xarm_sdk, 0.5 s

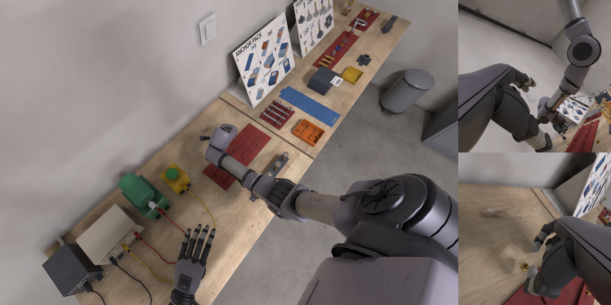R 525 -425 827, 0 0 -100, 44 -90 0, 13, tips 16 27 108, 23 66 110, 5 44 74, -11 40 66, -27 37 59. L 276 -42 994, 31 -85 -43, -15 40 -90, 96, tips 15 12 123, 26 -105 124, 5 -106 125, -16 -106 122, -40 -102 103. Base. Head -52 63. Camera 200 -50 1669, 28 -36 -89, -78 -62 0
right.set_servo_cartesian([524.9, -425.4, 826.9, -180.0, 0.1, 26.2])
right.set_gripper_position(113)
right.move_thumb(15.6, 27.1, 108.5)
right.move_index(22.6, 66.0, 110.0)
right.move_middle(5.0, 43.6, 74.2)
right.move_ring(-11.3, 40.1, 65.7)
right.move_little(-27.0, 37.2, 59.1)
left.set_servo_cartesian([276.0, -41.7, 994.4, -115.2, 0.0, -159.7])
left.set_gripper_position(850)
left.move_thumb(15.0, 12.0, 123.1)
left.move_index(25.9, -105.4, 124.4)
left.move_middle(5.0, -106.2, 125.3)
left.move_ring(-16.1, -106.3, 121.7)
left.move_little(-39.7, -102.0, 103.2)
base.move(0.0, 0.0, 0.0)
head.move(-51.6, 63.0)

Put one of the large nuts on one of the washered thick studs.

right.set_servo_cartesian([525.2, -423.9, 814.4, -180.0, -0.3, 24.8])
right.move_thumb(15.5, 27.0, 108.5)
right.move_index(22.2, 66.1, 109.9)
right.move_middle(5.0, 43.8, 73.4)
right.move_ring(-11.6, 40.4, 65.1)
right.move_little(-27.2, 37.1, 59.1)
left.set_servo_cartesian([275.2, -41.7, 994.1, -115.2, 0.0, -159.8])
left.move_thumb(15.0, 11.9, 123.1)
base.move(0.0, -0.1, 0.0)
